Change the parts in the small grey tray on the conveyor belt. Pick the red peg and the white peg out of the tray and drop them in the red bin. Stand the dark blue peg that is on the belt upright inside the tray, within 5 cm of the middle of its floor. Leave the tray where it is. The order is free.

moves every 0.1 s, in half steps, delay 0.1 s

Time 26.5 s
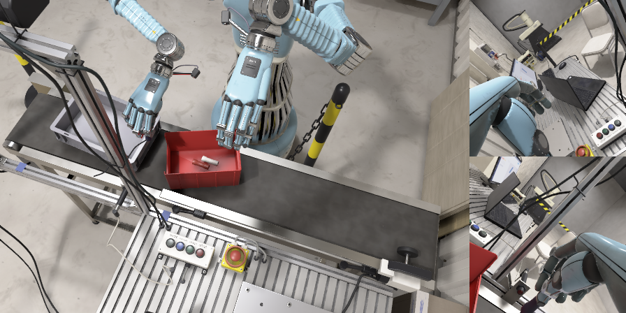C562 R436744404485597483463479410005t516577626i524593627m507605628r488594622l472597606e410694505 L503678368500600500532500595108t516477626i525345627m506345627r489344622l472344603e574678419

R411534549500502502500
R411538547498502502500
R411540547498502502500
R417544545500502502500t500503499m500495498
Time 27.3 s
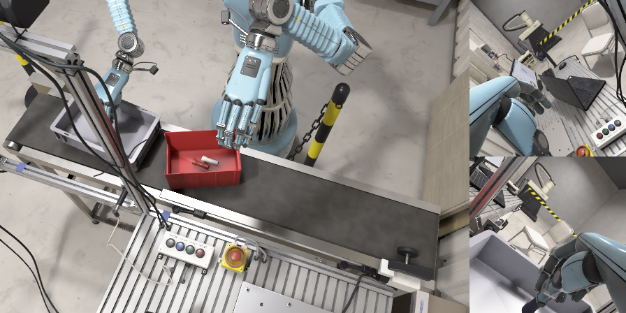C562 R402763421483597483462477411005t516577626i524592627m507604627r488594622l472597606e408694529 L503678368500600500531500595108t516477626i525345627m506345627r489344622l472344603e574678419

R495506505498500502500
hold
Rt500502500i500501500m500496499
hold
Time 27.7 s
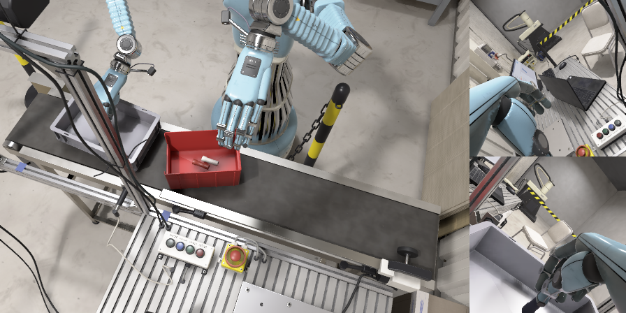C562 R402764421482597482462476411005t516576626i524593627m507604627r488594622l472597606e408694529 L503678368500600500531500595108t516477626i525345627m506345627r489344622l472344603e574678420

hold
R500498500
hold
R500498500
hold
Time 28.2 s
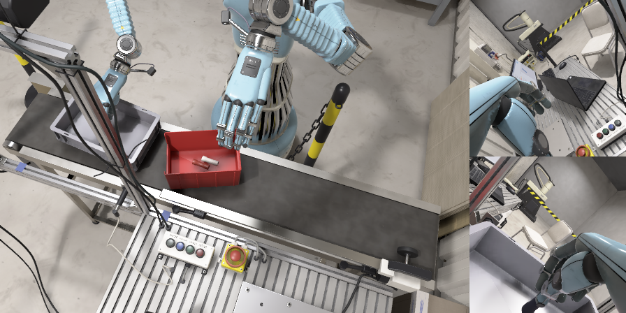C562 R402763421482597482462476411006t516576626i524593627m507604627r488594622l472597606e408694529 L503678368500600500531500595108t516477626i525345627m506345627r489344622l472344603e574678420

hold
R506514497513502504500
R509528493525504507500e497504460
R509526495519502504500
R504512500t500504499i500499500
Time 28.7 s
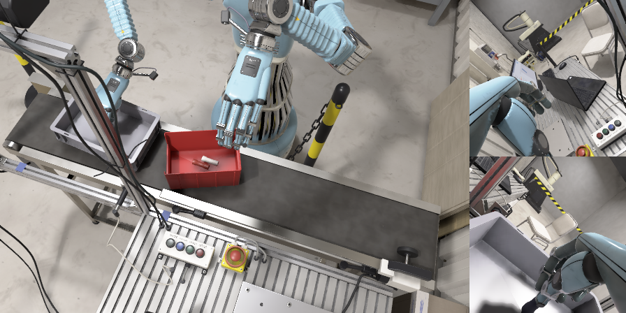C562 R403768421479598494461486409006t516576626i524593627m507604627r488594622l472597606e408695524 L503678368500600500531500595108t516477626i525345627m506345627r489344622l472344603e574678419

R500504504502500500500
Rt500503499m499497499
hold
hold
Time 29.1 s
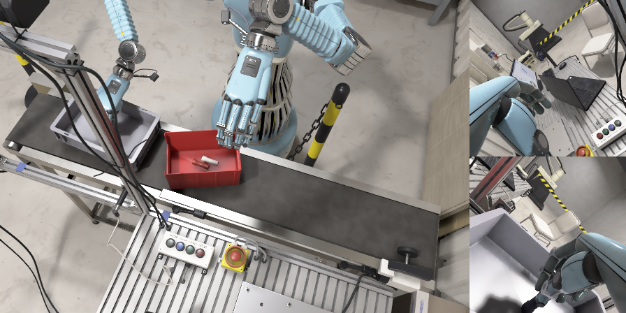C562 R403768421479598494461486409006t516576626i524593627m506604627r488594622l472597606e408695524 L503678368500600500531500595108t516477626i525345627m506345627r489344622l472344603e574678419

Rt499499501m500498499
R500500500500498500500t500501500m500499500
R500500500500496500500t500499499i500501500m500501500r500501500l500501500
Rt500498499i500504500m500504500r500504500l500504500
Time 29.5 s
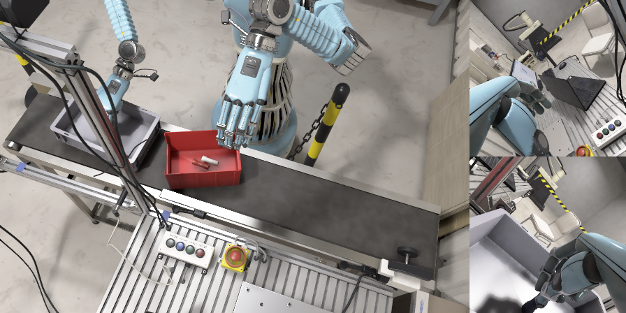C562 R403768421479598494462487408007t516575627i524592627m506605627r488594622l472597606e408695524 L503678368500600500531500595108t516477626i525345627m506345627r489344622l472344603e574678419

Rt500495499i500506500m500505500r500506500l500506500
Rt500483502i500524501m500515500r500519501l500520502
R502496500t500486502i500523501r500517501l500514501
R502492500t500491501i500518500m500509500r500514501l501514499
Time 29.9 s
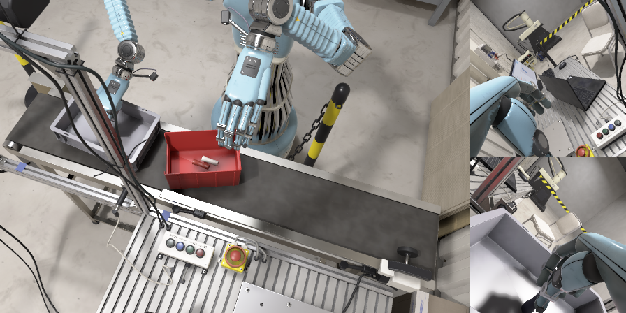C562 R403768421479598494463487408037t516562627i524613628m506618627r488611623l472614608e408695524 L503678368500600500531500595108t516477626i525345627m506345627r489344622l472344603e574678419

R502482500t500497500r500510499l501509498
R502470500
R504454500t501499498
R506440499t501501498
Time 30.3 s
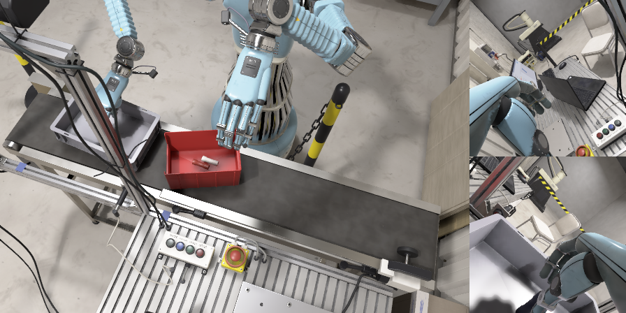C562 R403762421479598494463486408045t516558628i524619627m506620627r488620622l473623606e408692526 L503678368500600500531500595108t516477626i525345627m506345627r489344622l472344603e574678419

R506426503
R507416505
R505416511t500499500
R502424518
